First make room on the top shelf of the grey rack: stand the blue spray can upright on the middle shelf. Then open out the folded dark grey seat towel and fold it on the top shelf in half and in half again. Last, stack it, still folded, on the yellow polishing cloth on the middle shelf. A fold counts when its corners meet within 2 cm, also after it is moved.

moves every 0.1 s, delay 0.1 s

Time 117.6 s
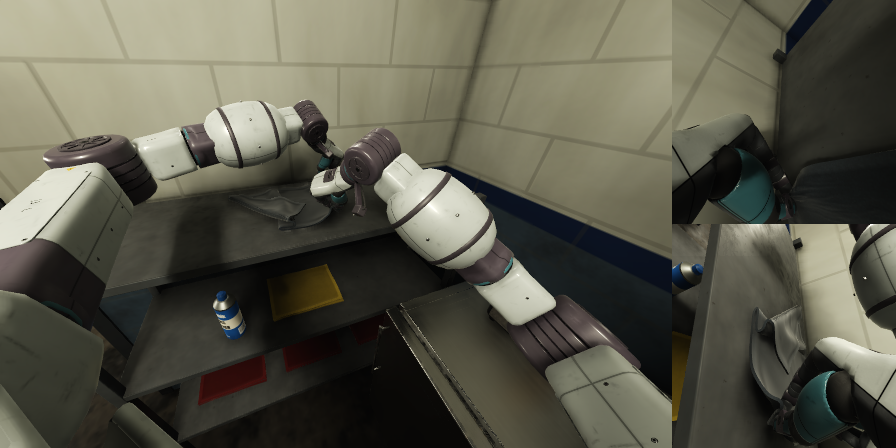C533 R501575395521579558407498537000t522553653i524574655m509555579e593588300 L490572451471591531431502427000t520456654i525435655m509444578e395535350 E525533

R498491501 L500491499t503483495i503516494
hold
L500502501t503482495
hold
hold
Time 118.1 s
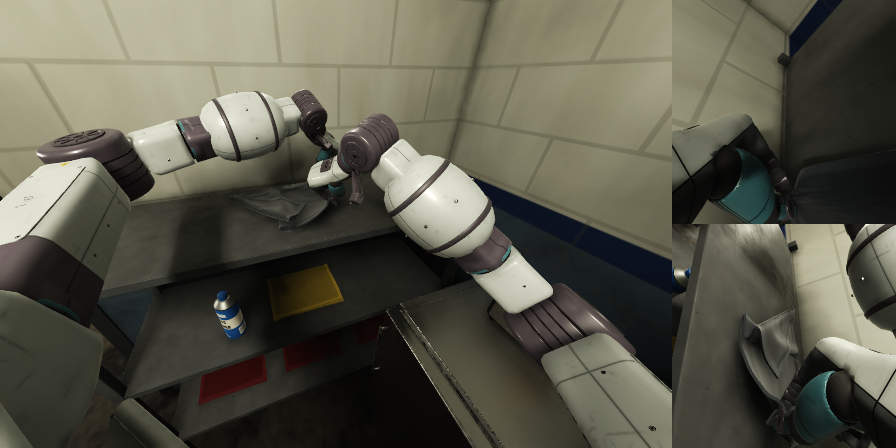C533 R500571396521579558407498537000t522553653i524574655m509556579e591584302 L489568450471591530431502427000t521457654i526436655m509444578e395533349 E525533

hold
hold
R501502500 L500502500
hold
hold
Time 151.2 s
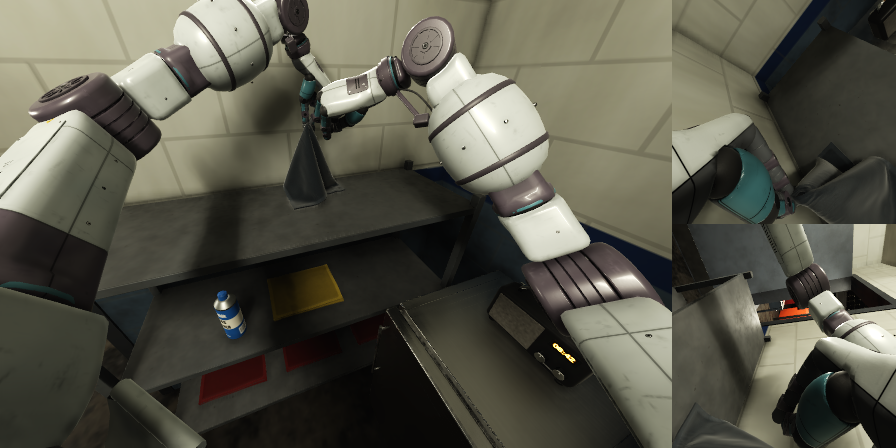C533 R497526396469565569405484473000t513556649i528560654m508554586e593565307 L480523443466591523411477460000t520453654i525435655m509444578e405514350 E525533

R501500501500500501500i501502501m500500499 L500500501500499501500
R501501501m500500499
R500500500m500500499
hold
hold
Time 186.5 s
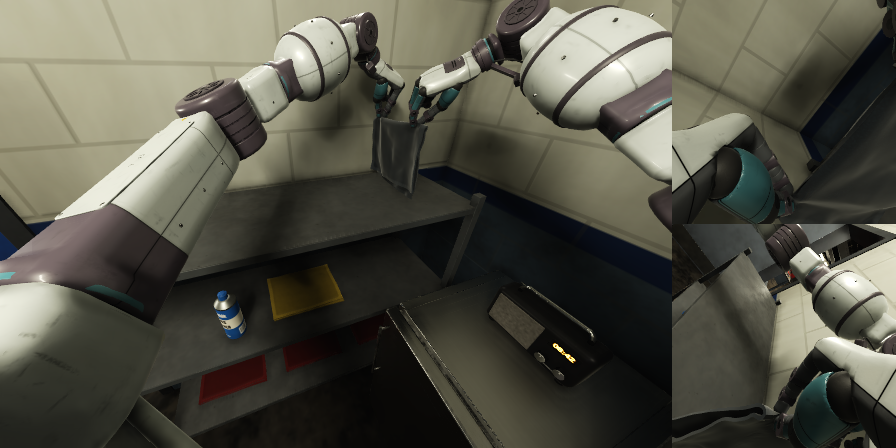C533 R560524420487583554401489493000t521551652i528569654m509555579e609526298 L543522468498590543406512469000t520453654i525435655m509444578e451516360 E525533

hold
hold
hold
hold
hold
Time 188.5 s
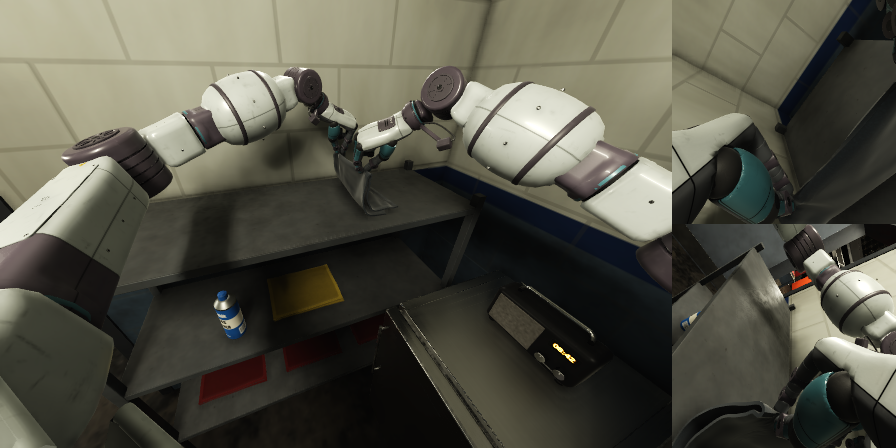C533 R521554406487583554401489493000t521551652i528569654m509555579e615543296 L504551454498590543406513468000t520453654i525435655m509444578e399534352 E525533

R468535488e495516503 L467535488
R468536488e494516504 L467536488
R470534489e494515504 L469534488
R474529490 L473529490
R479523491 L478523492
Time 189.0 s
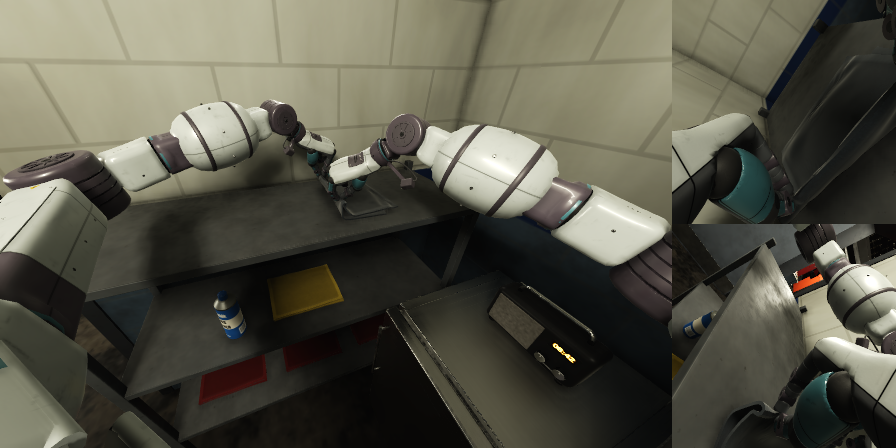C533 R504573401487583554401489493000t521551652i528569654m509555579e613551298 L487570448498590543406513468000t520453654i525435655m509444578e382542342 E525533

R483517493 L482518493
R486515494 L485514494
R491509496499500500500 L491509497
hold
hold
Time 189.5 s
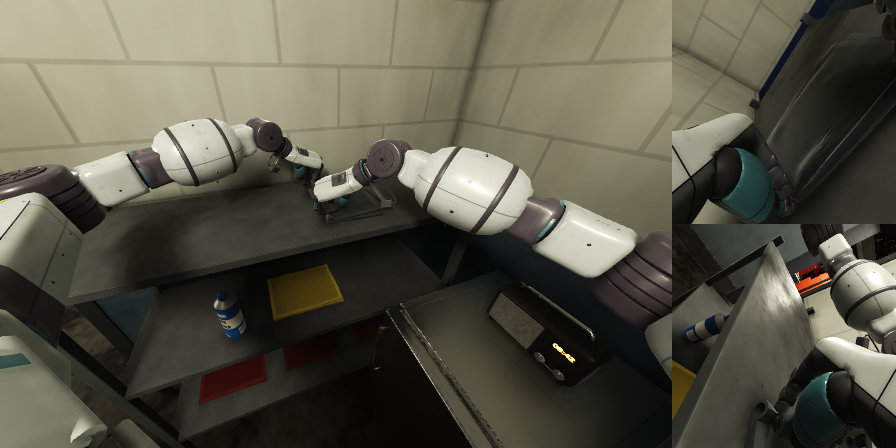C533 R495582397487583554401489493000t521551652i528569654m509555579e610556299 L478579444498590543406513468000t520453654i525435655m509444578e374545337 E525533

L501500500
R501500500
hold
R500500501
hold
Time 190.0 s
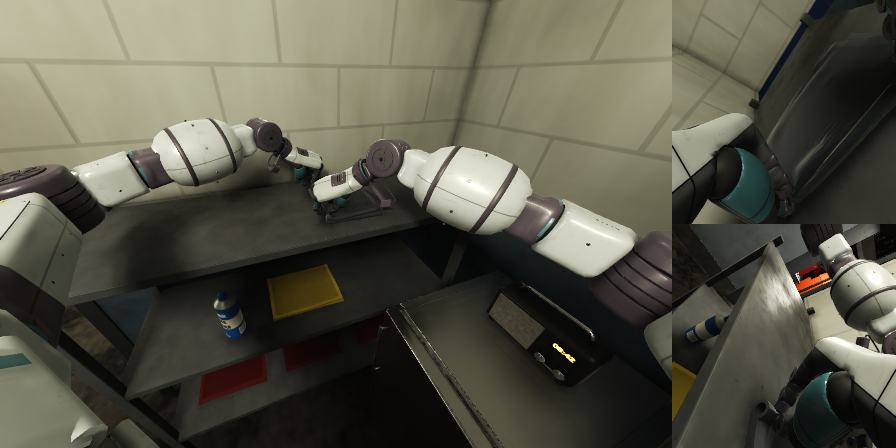C533 R495582397487583554401489493000t521551652i528569654m509555579e610555299 L478579444498590543406512468000t520453654i525435655m509444578e374545337 E525533

R500500501 L500501501
hold
hold
hold
Rt503519492i500480491m500500501 Lt504473489i505526488m500500501
Rt501503498i498495497m500499506 Lt503490496i501505498m500501506
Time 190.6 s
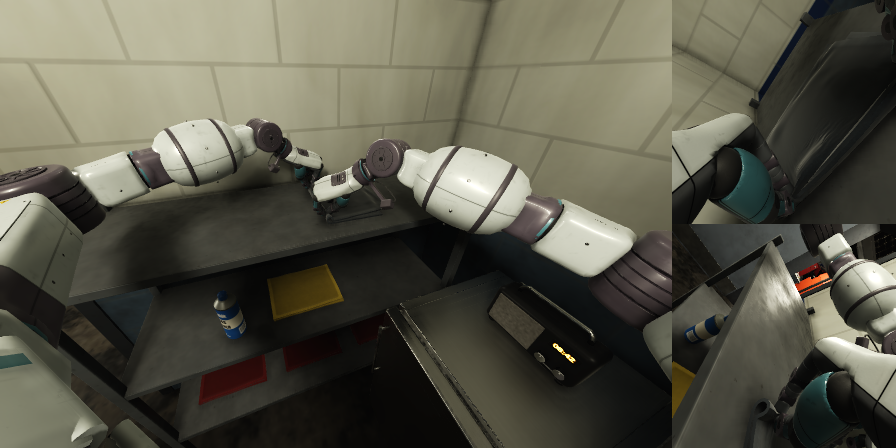C533 R495582397487583554401489493000t521551652i528569654m509555579e610555299 L478579445498590543406512468000t520453654i525435655m509444578e374545337 E525533

Rt501485501i496512500m500500507 Lt502510499i499488500m500502510
Rt502479502i497518501m500498510 Lt502517500i498481499m500500507
Rt502478502i496519501 Lt502519501i497479499m500499508
Rt500489501i498509501m500499505 Lt500511501i498488500m500500503
Rm500501503 Lt500503500i499497500m500500503
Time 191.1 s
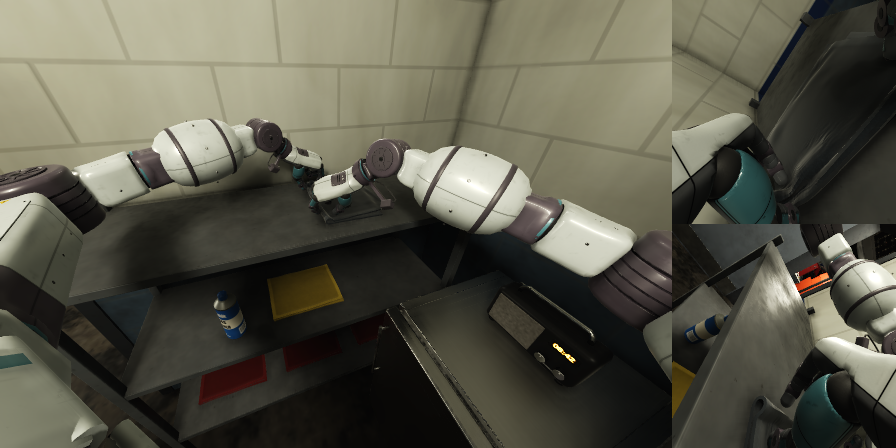C533 R495582397487583554401489493020t521529653i522587654m509553590e610555299 L478579445498590543406512468018t522469653i523415655m509445590e374545337 E525533

Ri500499500 Li500501500m499500502
Rt500501500
Lm500500502
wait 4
R499493500 L500493500
R499482500e500488501 L499482500
R500475501e500483501 L501475501500499500500
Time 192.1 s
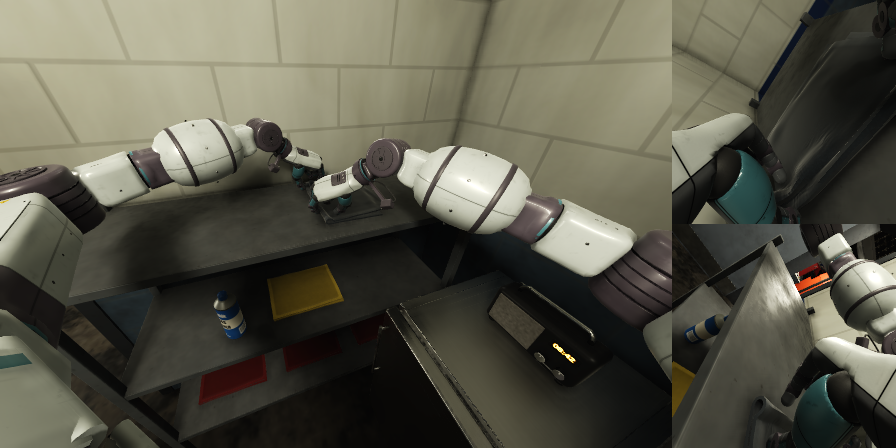C533 R495581397487583554401489493021t521529653i522587655m509554593e610555299 L478579445498590543406512468019t521470653i522414655m509446593e374545337 E525533

R504477502500501500500 L504476502499497499500
R507484504499503500500 L508484504497493497500
R509491506498506500500 L508490507497488494500
R509496507498508500500 L509496507496485493500e505495504
R509497506499508499500 L509498507495484492500
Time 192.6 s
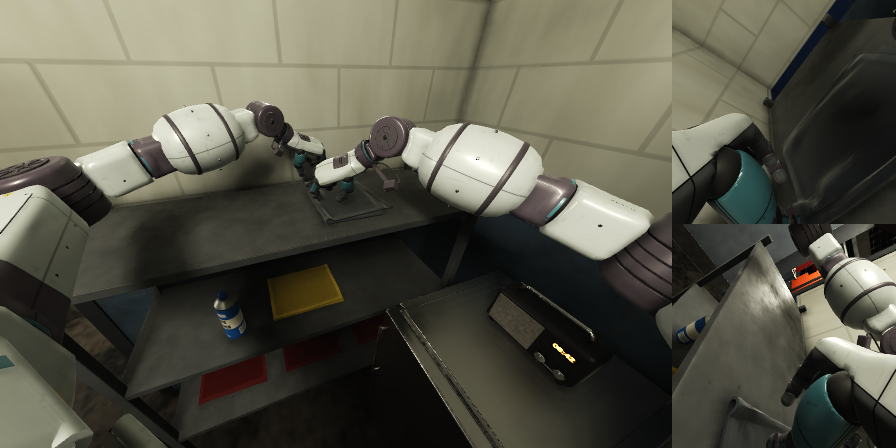C533 R497571399489584553401489498021t521529653i522587655m509554593e610548300 L480569446498592539410516459019t521470653i522414655m509446593e377542339 E525533

R510498506499508499500 L510497507496483492500
R512498507498508499500 L511498507496483492500
R513499508498508500500 L512500507496483493500
R512500508498508500500 L512500508495483493500
R512501508498508499500 L512500509495483492500
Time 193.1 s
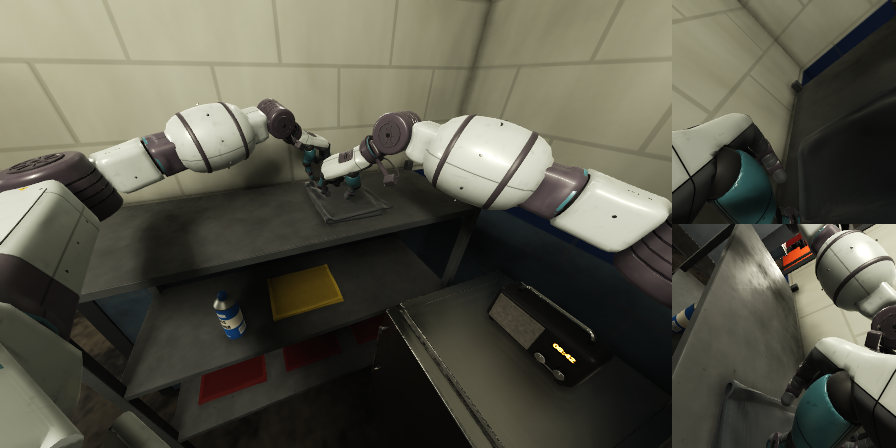C533 R504570403498586552401490513021t521529653i522587655m509554593e612543299 L486568449500595530430522432019t521470653i522414655m509446593e381541342 E525533

R512500509499508499500e501489498 L511500509496483492500
R512499508499508499500 L511500508496483492500
R513498508498508499500 L511499507496483493500
R513500508498508499500 L512500507496484493500e515497509
R513501509498508500500 L512501509496483493500e515497509
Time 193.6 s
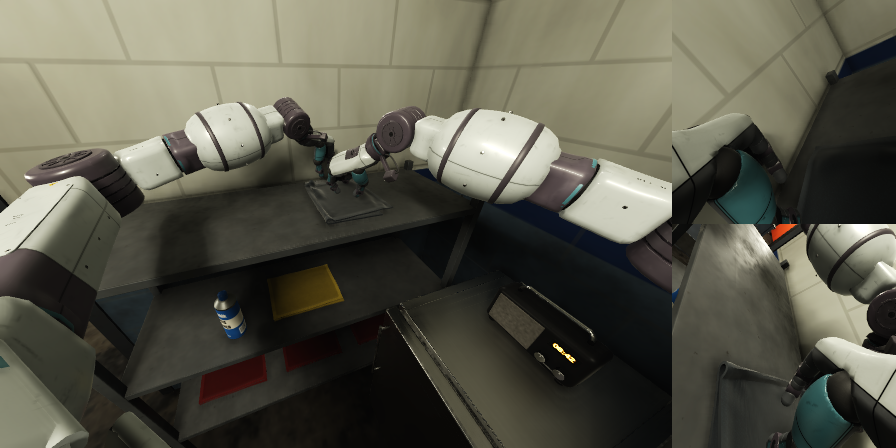C533 R511570407506587548404492527021t521529653i522587655m509554593e612539298 L492568454507597522458523412019t521470653i522414655m509446593e389541347 E525533

R513500509498508500500 L512500509495483492500e517498509
R513499508498508499500 L511500508495483492500e517499509
R512497508499508499500 L511498508496483493500
R511501507498508499500 L510501507496483493500
R512500508498508499500 L512500507496483493500
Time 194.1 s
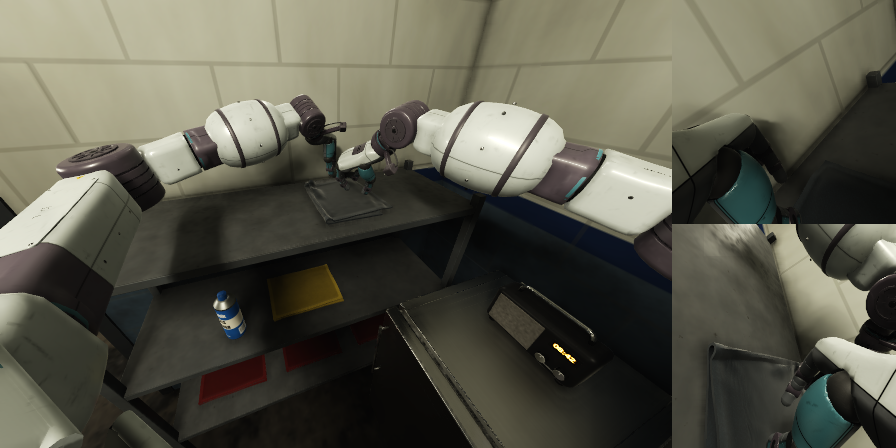C533 R518570411514589544409494541021t521529653i522587655m509554593e612536298 L498568458515598516490518402019t521470653i522414655m509446593e397540351 E525533

R513499509499508499500 L512500508495483492500
R513501509499508500500 L511502508495483493500
R512502508498508500500 L511503507495483493500
R512502507498507499500 L512502506496485494500e520497507
R514503507499506499500 L513504506497488495500e519497506
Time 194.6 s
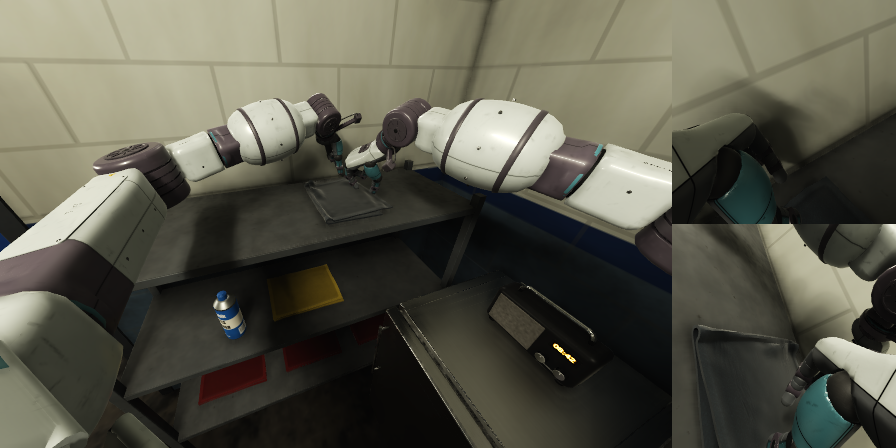C533 R525570415520590538416496555021t521529653i522587655m509554593e611534298 L504568461524596513523508403019t521470653i522414655m509446593e408540356 E525533

R518507508 L517507508498493497500
R524512510e506505496 L523513510499497499500
R526516511 L526516510
R524514510 L524516509
R516511506500501500500 L515511506501500500500
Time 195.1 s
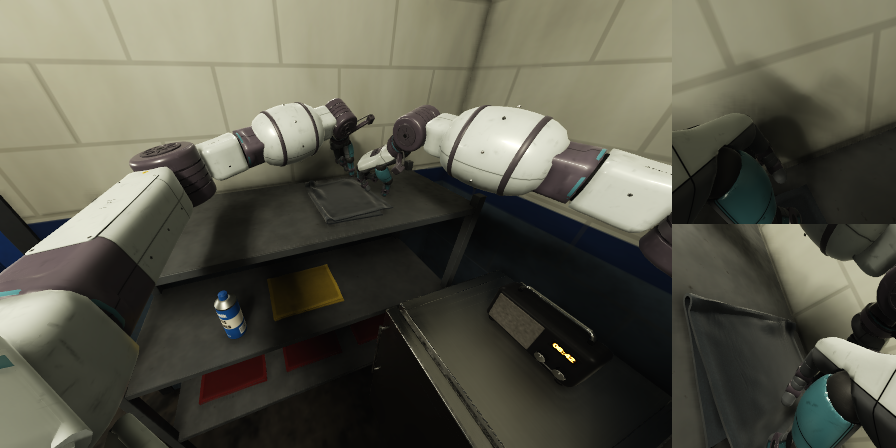C533 R535575420523591536419497559021t521529653i522587655m509554593e613535297 L515573466528595513535502406019t521470653i522414655m509446593e421541360 E525533

L506504502
R499499499
hold
hold
R501501501
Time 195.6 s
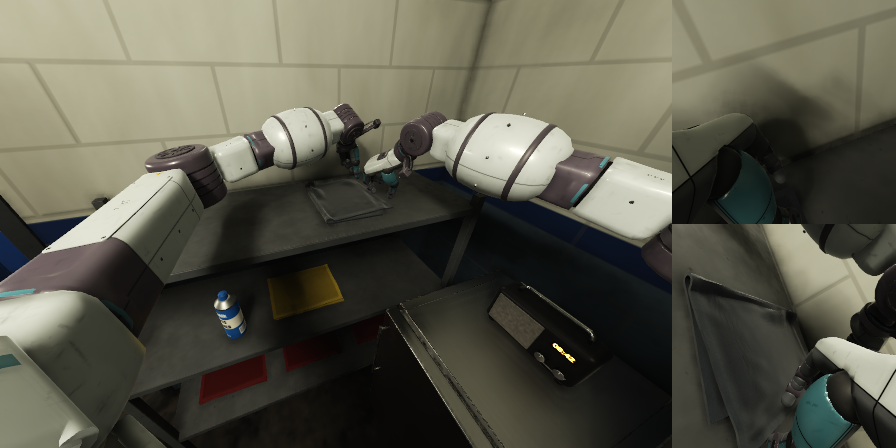C533 R540578421523591536420497560021t521529653i522587655m509554593e614537297 L519576468528595514535503406019t521470653i522414655m509446593e425542361 E525533

hold
R500500502 L500501502
hold
R500500500
L500501499
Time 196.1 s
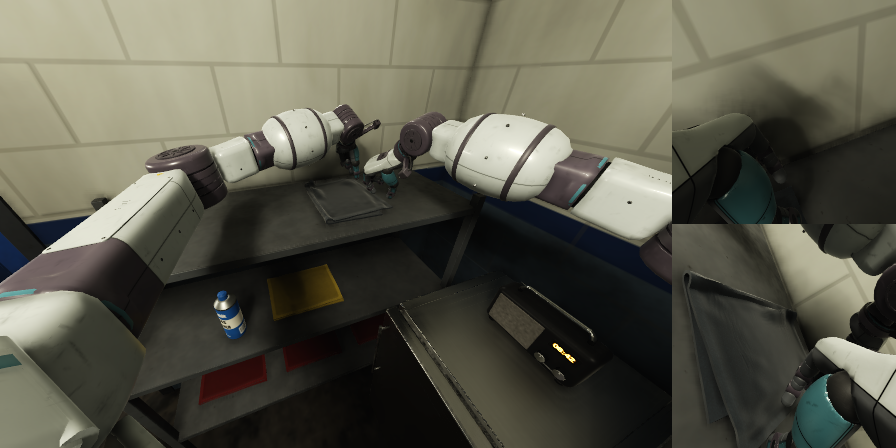C533 R540578421523591536420497560021t521529653i522587655m509554593e614537297 L519576468528595513535503406019t521470653i522414655m509446593e425542361 E525533

R501501500
R500501500 L501502500
R500506500 L501506500499498500500
R500511501 L501512499498497499500
R500514501 L502515499498497499500
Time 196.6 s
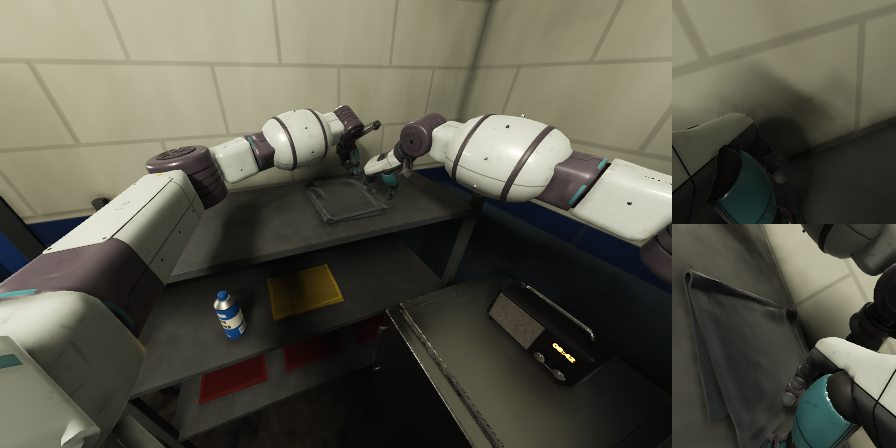C533 R540579421523591536420497560021t521529653i522587655m509554593e614538297 L519577468528595513536503407019t521470653i522414655m509446593e425543361 E525533

R500512501 L501512500498497500500
R500507500 L501506500499498500500
R500503500
hold
hold
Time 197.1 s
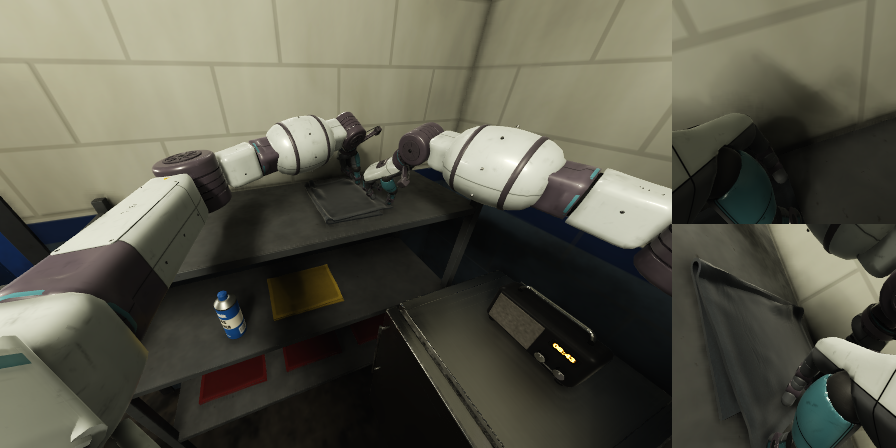C533 R540584422523591536420497560021t521529653i522587655m509554593e614541297 L520582467528595512539500408019t521469653i522414655m509446593e426545361 E525533

L500501501
hold
R500500500
R499499499 Li500501500
hold
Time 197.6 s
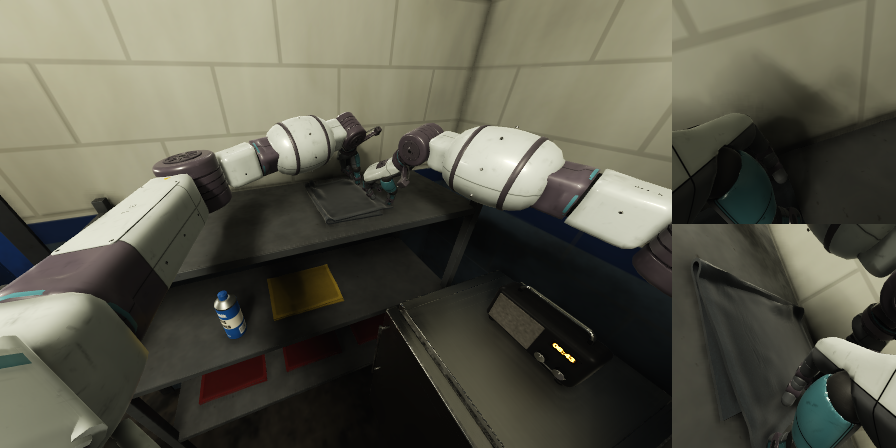C533 R540584422523591536420497560021t521529653i522587655m509554593e614541297 L520582467528595512539500408019t522469653i522414655m509446593e426545361 E525533

R500500500
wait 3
R500502501 L500502500
R500505501 L500504500t499500500
R500506501 L500505501
L500504501
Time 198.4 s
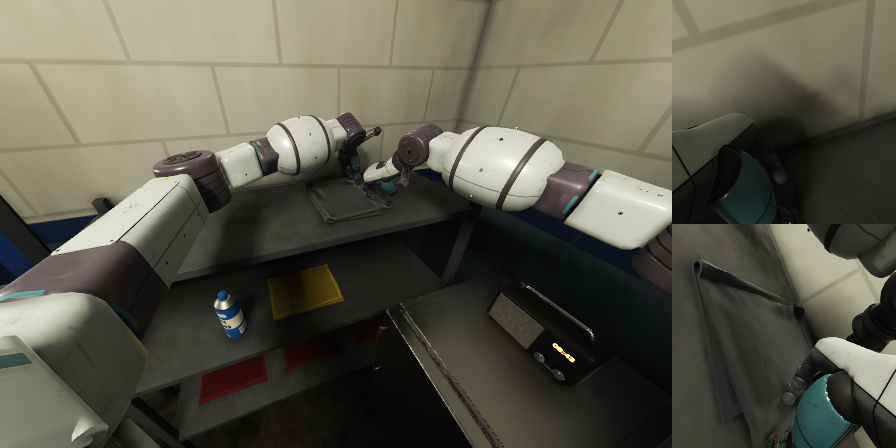C533 R540584422523591536420497560021t520529653i522587655m509554593e614541297 L520582467528595512539500408018t522469653i523415655m509446593e426545362 E525533

R501503501t502499500 L500503501
Li500500501
Rt503499500
hold
R500502501t504499500 L500503501
Rt504499501 Li499499500
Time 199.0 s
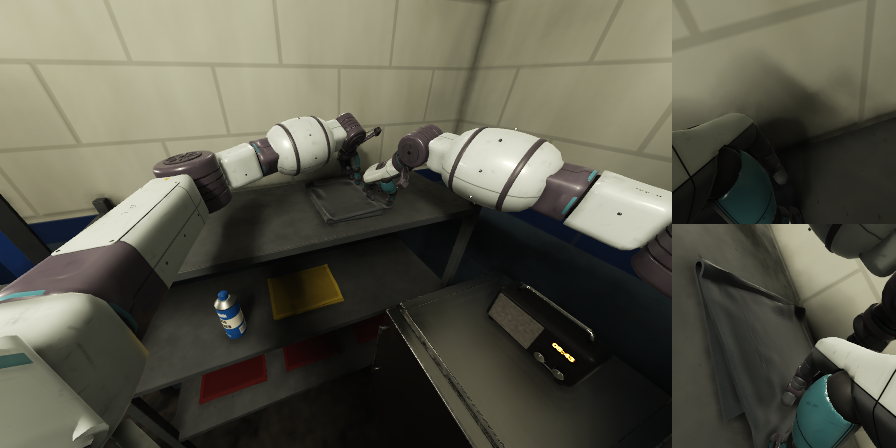C533 R540585422523590536420497560021t520529653i522588655m509554593e614541297 L520582467528595512539500408018t522469653i523415655m509446593e427545362 E525533

hold
Rt504499501 Lt498501501
hold
Rt502503500i500497500 Lt500497500i501506499
Rt501505500i500496500 Lt500494500i501507500
R500502501i500495500 L500502501
Rt502505500i501495500 Lt499494500i500505500
Rt502504500i501495500 Lt499494500i500506500
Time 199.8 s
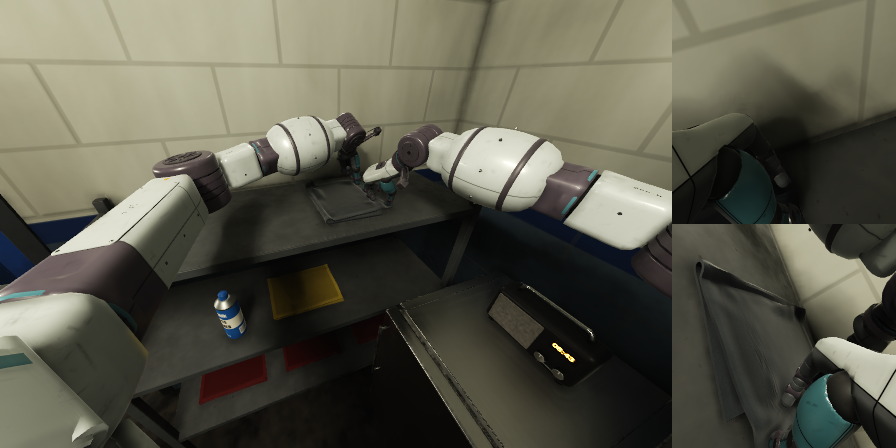C533 R539584422523590536420497560016t520533653i522585655m509554593e614541297 L520582467528595512539500408011t522465654i523421655m509446593e426545362 E525533

Rt502504500i501494500 Lt500493499i501506500
Rt501504500i501494500 Lt500493499i501506500
Rt501504500i501493500 Lt500493499i501507500
Rt501504500i501492499 Li501506500
Rt501504500i501492499 Lt500494499i501507499
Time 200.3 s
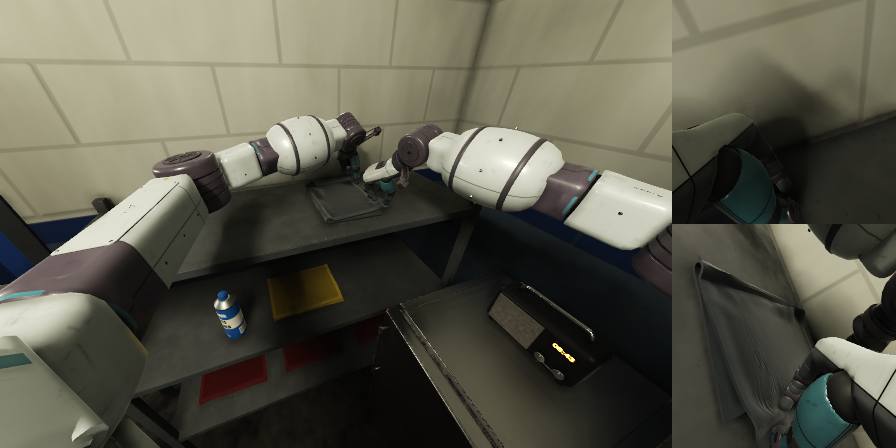C533 R539584422523590536420497560009t521538653i523580656m509554593e614541297 L520582467528595512539500408001t522459654i524430656m509446593e426545362 E525533

Rt500504500i501491499 Lt500498499i501507498
Rt500504500 Lt499497499i500502499
Rt501504500 L499503501t501486496i502511496m500500498
Rt501504500i501498499 Lt502476492i504520492m500501496
Rt500504500i500498499 Lt503469489i505527488
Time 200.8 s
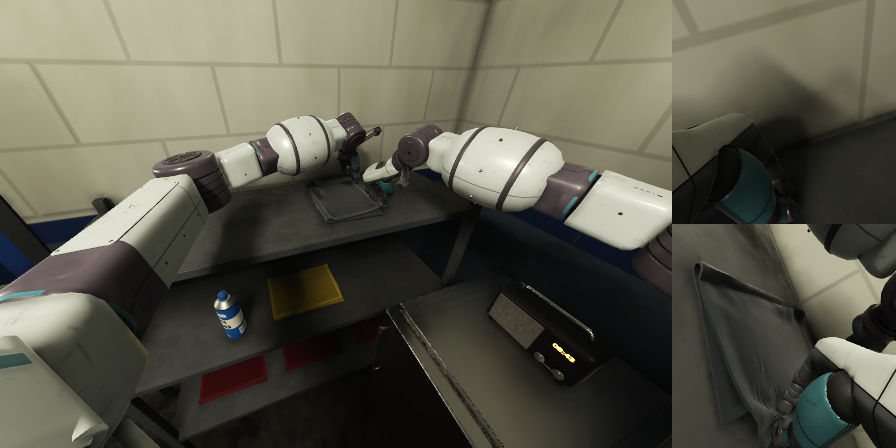C533 R539584422523590536420497560000t521544653i524575656m509554593e614541297 L520582467528595512539500408000t522459654i525436655m509445593e426545362 E525533

Rt500504500 L500503502m500500496
R501503501t500504500 Lm500500496
Rt500504500 Lt502469488i505527488m500500496
Rt500504500 Lm500500496
Rt501504500 Li505527487m500500496
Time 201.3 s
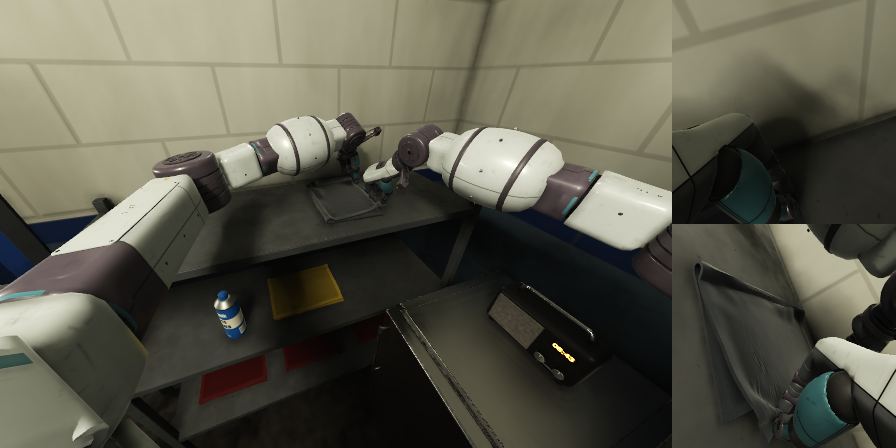C533 R539584422523590536420497560000t521549653i524575656m509554593e614541297 L520582467528595512539500408000t522458654i525437655m509446586e426545362 E525533

Rt501505500 Lt502466488i505528487m500500496
R501504501t501510497i502487497m500500499 Lm500500496
R501503501t503519492i504477492m500500496 Lm500499497
Rt504528487i506468487 Li505529486
Rm500500496 Lt502466487m500498499
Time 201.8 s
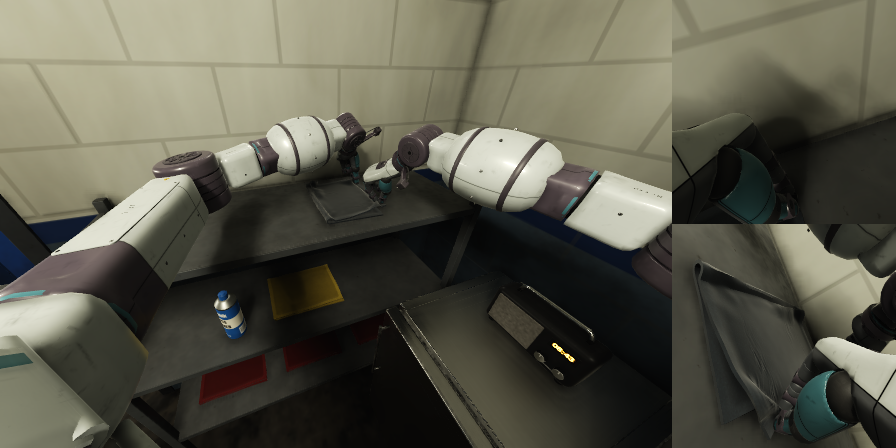C533 R539584422523590536420497560000t521553653i524575656m509554591e614542297 L520582467528595512539500408000t522457654i526437655m509446580e426545362 E525533

Rm500500496 Lm500499499
Rm500500496
Rm500500496
Rm500500496
R499499500m500500496 L499498501
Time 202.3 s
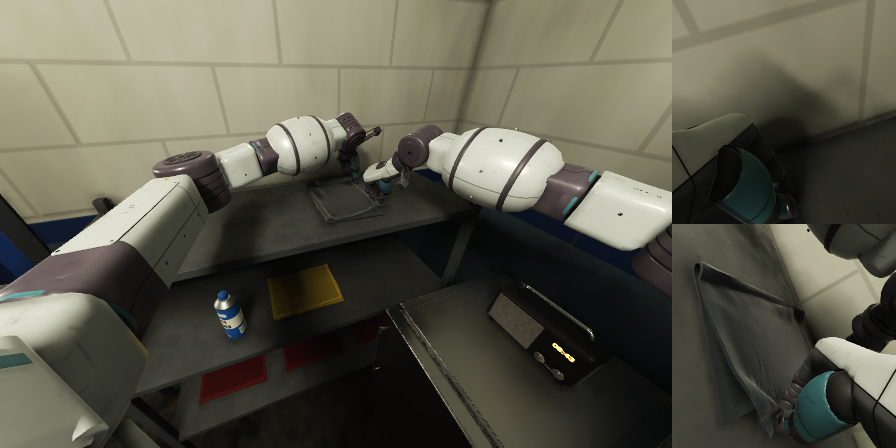C533 R539584422523590536420497560000t521553653i524574655m509554585e614542297 L520582467528595512539500408000t522457654i526437655m509444578e426545362 E525533

R496492500m500500496 L497491499
R492483500m500501497 L495482496
R489475499m500501498 L494475493
R488477498 L494476492
R491482498 L496483493
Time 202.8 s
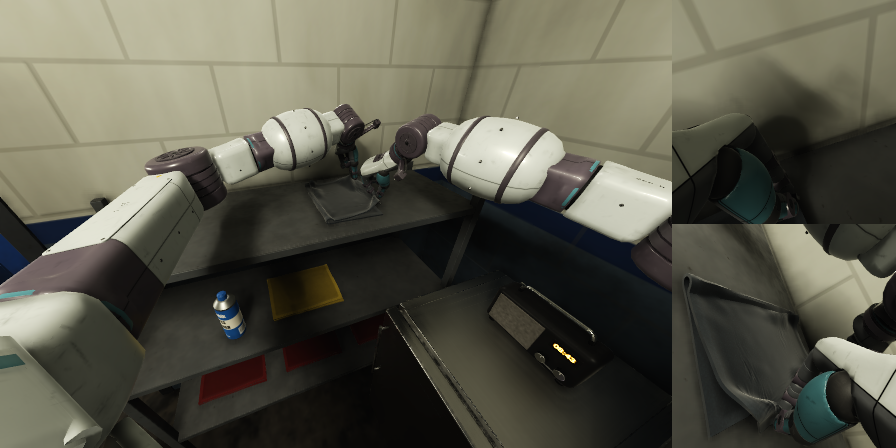C533 R536578421523591536420497560000t521553653i524574655m509555579e612538297 L518575465528595512539500408000t522457654i526437655m509444578e424543360 E525533

R495491500 L499491497
R499497502 L500497500
hold
hold
hold
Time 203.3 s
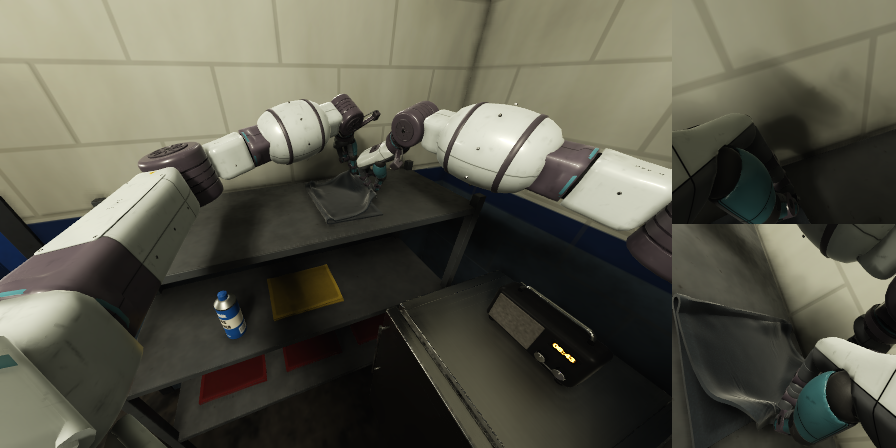C533 R534573421523591535420497560000t521553653i524574655m509556579e610536299 L517570463528595512539500408000t522457654i526437655m509444578e422541360 E525533

hold
R500501499
R500502499 L501502500
L500502500
hold
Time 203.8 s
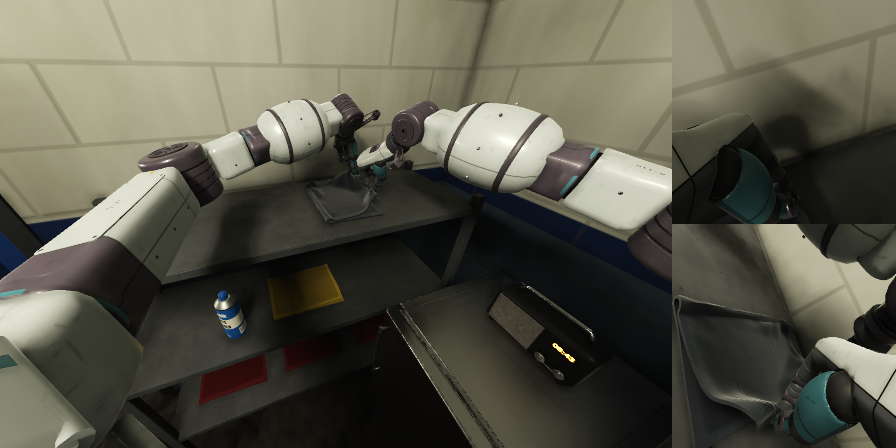C533 R534572421523591536420497560000t521553653i524574655m509556579e611536299 L517570463528595512539500408000t522457654i526437655m509444578e423541361 E525533

hold
hold
R493494494e499492500 L494493496500501500500
R486487489 L488486492501502500500
R477478484500501499500 L480476488501504500500e475489493
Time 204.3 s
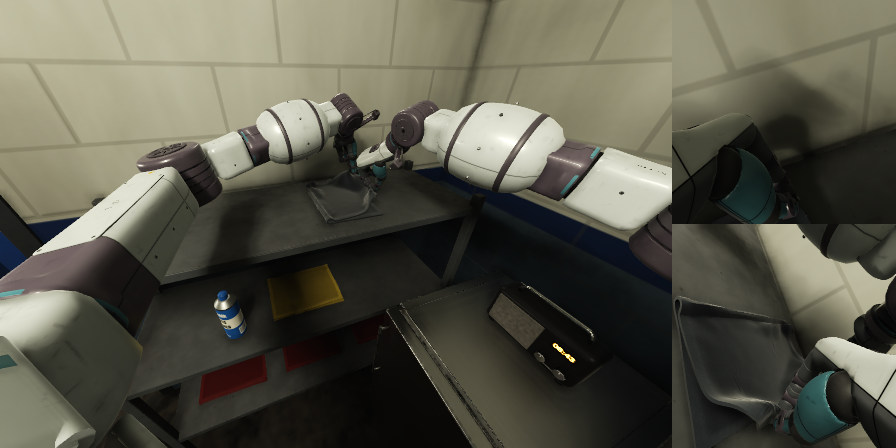C533 R533572420523591535420497560000t521553653i524574655m509556579e610534298 L516569462528595512539500408000t522457654i526437655m509444578e421541360 E525533

R472476479499502499500 L476473484501505500500e472489491
R469474478499503500500 L473471484501505500500e470491489
R470473479 L473472485501506500500e471492489
R469478481499502500500 L472476485501506500500
R467480482 L470478486500505500500
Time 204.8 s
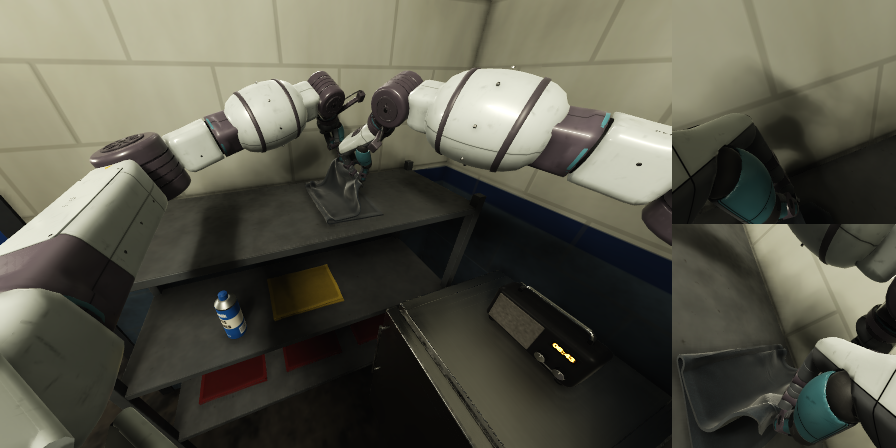C533 R519558410524591535422497562000t521553653i524574655m509556579e608524299 L504555455529595512531503405000t522457654i526437655m509444578e407536355 E525533

R463479483 L465478486
R462482484e480481505 L462480486500501500500
R461485485 L460483486
R461486486 L460484486
R462489487 L460488487
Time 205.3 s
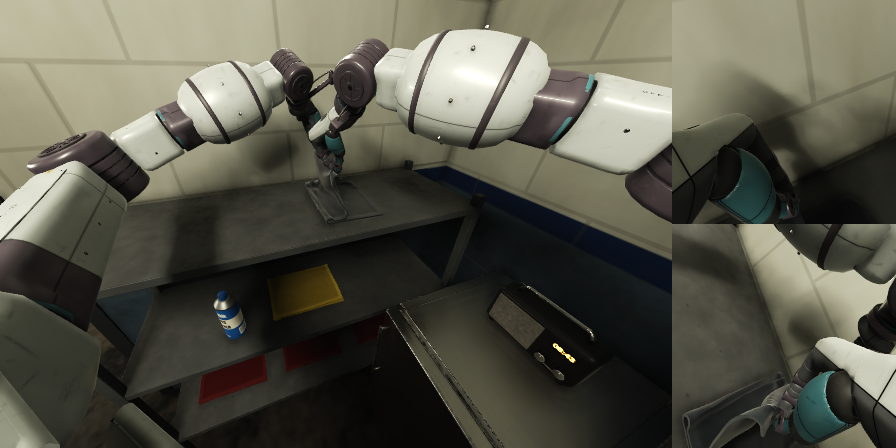C533 R500548401525591534422498563000t521553653i524574655m509556579e598515302 L485544447529595513527504404000t522457654i526437655m509444578e390535347 E525533

R464490489 L462490489
R472492492 L470492492e480497486
R481495494 L480494494
R491497496 L491496496
hold
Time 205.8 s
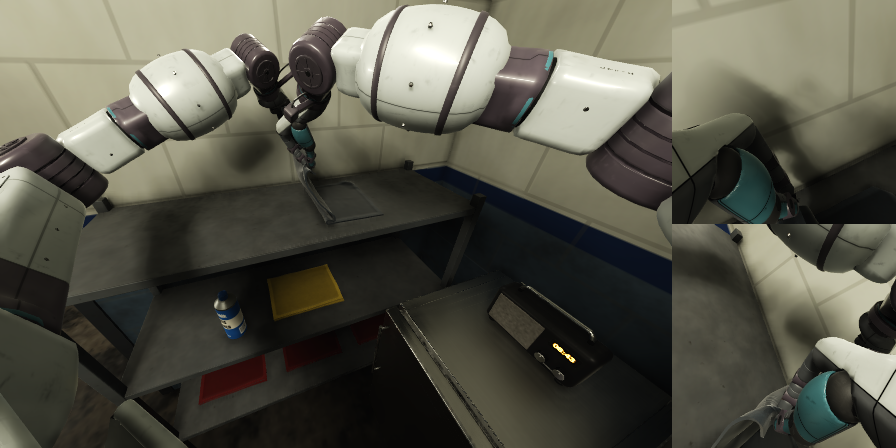C533 R483544396525591534422498563000t521553653i524574655m509556579e588510305 L468539442529595512527504404000t522457654i526437655m509444578e378534339 E525533

L501500501
R501500501
hold
L499500500
R499500500
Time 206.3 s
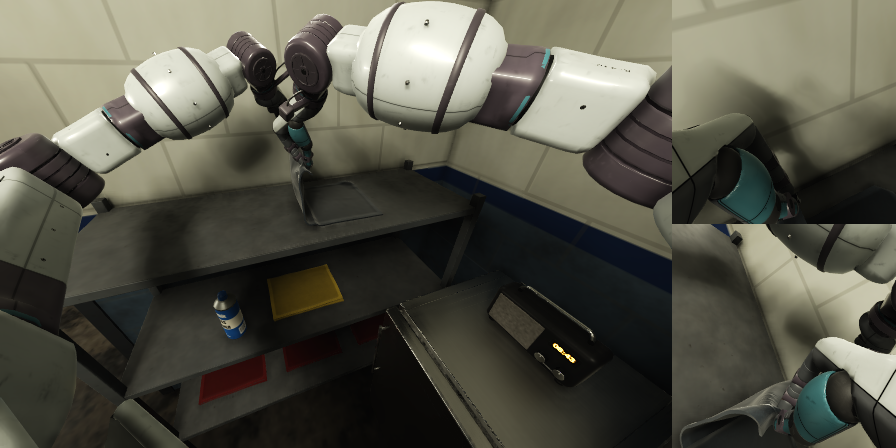C533 R482543396525591534422498563000t521553653i524574655m509556579e586510305 L467539441529595512527504404000t522457654i526437655m509444578e377534339 E525533

R499499500 L499500500
hold
hold
hold
L500500500
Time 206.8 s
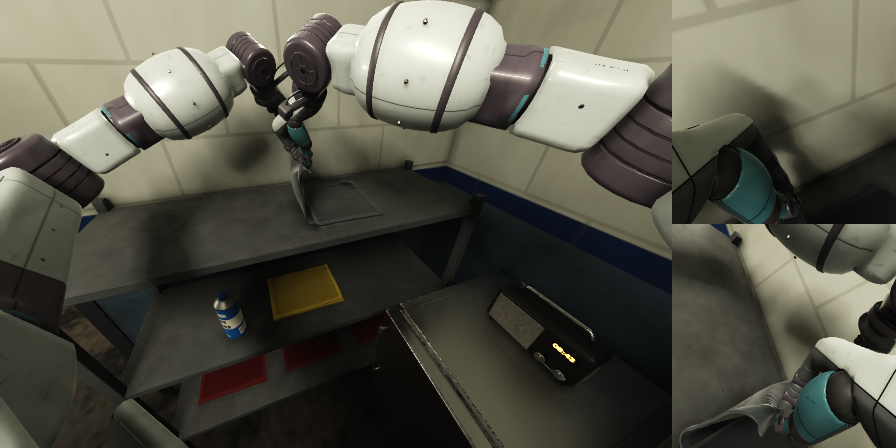C533 R482543396525591534422498563000t521553653i524574655m509556579e586510306 L466539442529595512527504404000t522457654i526437655m509444578e377534339 E525533

hold
hold
hold
hold
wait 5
R496491498e496491498 L496491498
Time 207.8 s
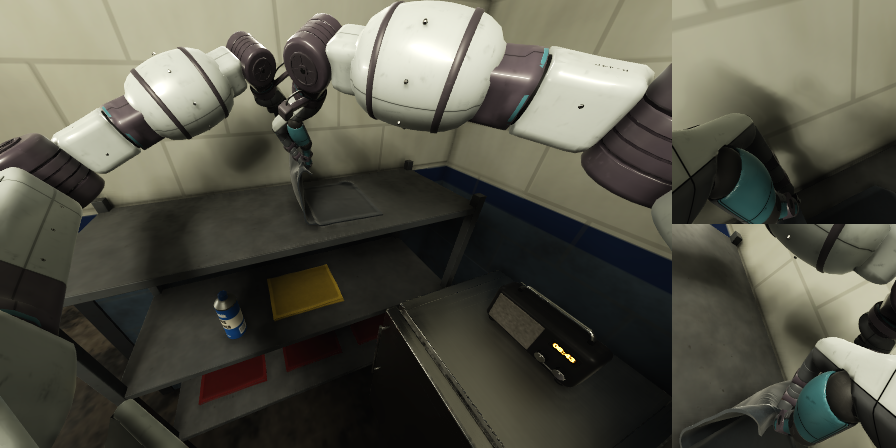C533 R482543396525591534422498563000t521553653i524574655m509556579e586510306 L467539442529595512527504404000t522457654i526437655m509444578e377534339 E525533

R492481495 L492481496
R488471492 L488471493
R486471491 L486470491
R488475493e488475494 L488472492
R492481495e491471491 L492481495
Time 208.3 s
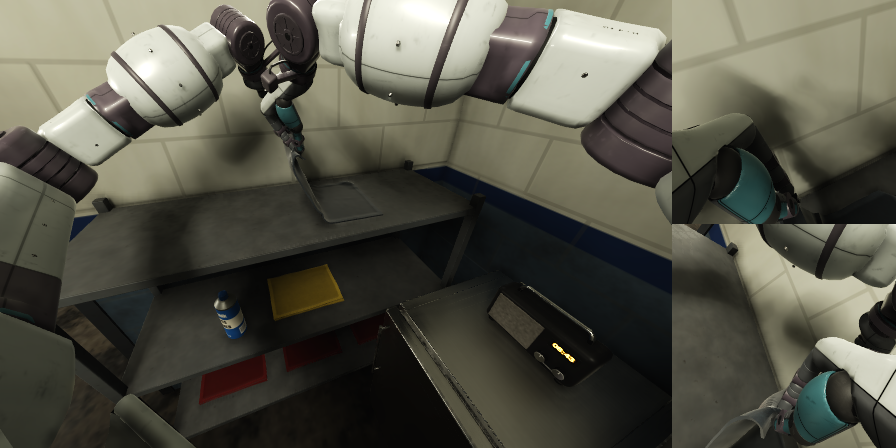C533 R477531393525591534422498563000t521553653i524574655m509556579e582504305 L462527439529595512527504404000t522457654i526437655m509444578e377532338 E525533

R497490498500501500500e495481493 L497490499
hold
R500499501 L501500501
hold
hold
